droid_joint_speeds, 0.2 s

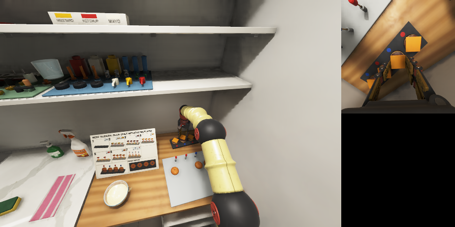R joints -4 35 21 60 -2 61 36, 773 50 72, 4 -2 -100, 51 86 0, 46. Torso joints 198. Base. Camera 69 189 807, 82 -3 -57, -4 -100 0

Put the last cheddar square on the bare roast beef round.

[0.00, 0.00, 0.00, 0.00, 0.00, 0.00, 0.00, 0.68, 0.000, 0.000, 0.000, 0.00]
